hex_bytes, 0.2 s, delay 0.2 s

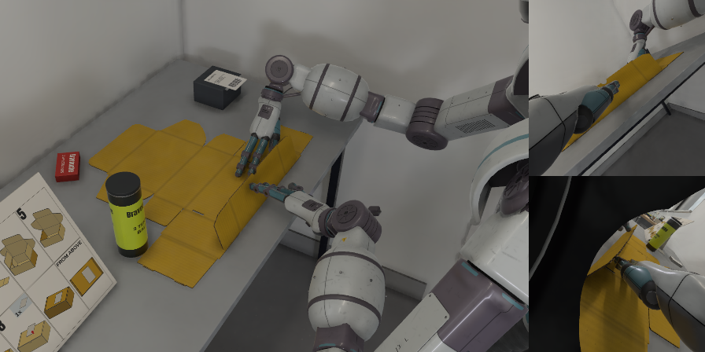R 41 1027 1292, -3 100 -4, -43 -4 -90, 36, tips 72 128 92, 37 177 119, 6 190 125. L 104 1005 987, -28 93 26, 67 38 -63, 35, tips 73 -128 92, 37 -174 124, 6 -192 123. Base. Camera 1810, 3 65 76, 100 -4 0

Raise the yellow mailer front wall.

800800800800800800D408008008008008008008047F38018338BA76A7977EF7ECB6980080080080A7DA7E1800800800800800800
